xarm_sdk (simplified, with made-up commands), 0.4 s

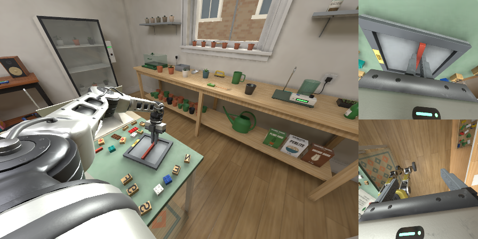R 311 -345 1241, 0 0 -100, 0 -100 0, 110. L 389 485 855, -34 -10 -94, 30 -96 0, 11. Base. Head 40 36. Camera 107 56 1374, 62 52 -59, 64 -77 0
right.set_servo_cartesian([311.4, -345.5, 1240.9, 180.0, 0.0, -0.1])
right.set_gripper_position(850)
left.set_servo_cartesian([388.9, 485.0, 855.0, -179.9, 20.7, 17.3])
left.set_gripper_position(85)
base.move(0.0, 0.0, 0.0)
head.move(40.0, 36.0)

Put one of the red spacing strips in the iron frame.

right.set_servo_cartesian([311.9, -345.3, 1240.8, 180.0, 0.0, -0.1])
left.set_servo_cartesian([389.5, 485.6, 852.0, -180.1, 20.0, 17.2])
left.set_gripper_position(0)
base.move(-0.1, 0.0, 0.0)
